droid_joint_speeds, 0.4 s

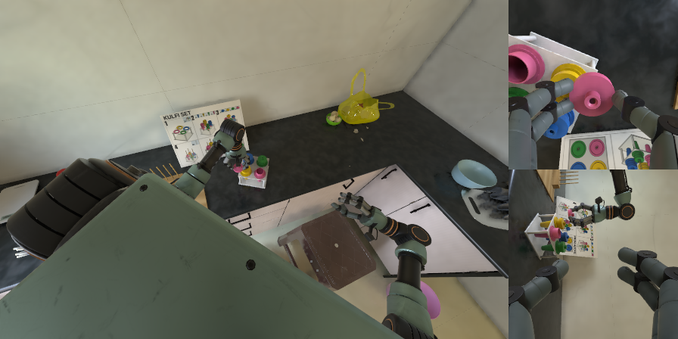R joints 14 12 65 101 -95 -101, 479 -102 251, 0 100 0, 0 0 100, 52, tips 0 -35 146, 12 34 147, -12 34 147. L joints 8 20 97 21 -104 -47, 458 346 160, 0 0 -100, -65 76 0, 39, tips 0 28 145, 12 -28 146, -12 -28 146. Torso joints 939. Base. Head 32 57. Camera 113 38 837, 46 29 -84, 53 -85 0

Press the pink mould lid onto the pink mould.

[0.00, 0.00, 0.00, 0.00, 0.00, 0.00, 0.58, 0.000, 0.000, 0.000, 0.000, 0.000, 0.000, 0.000, 0.000, 0.000, 0.24, -0.43, -0.22, -0.45, -0.03, 0.20, 0.81, 0.000, 0.000, 0.000, 0.000, 0.000, 0.000, 0.000, 0.000, 0.000, 0.000, 0.000, 0.000, 0.000, 0.00, 0.00]
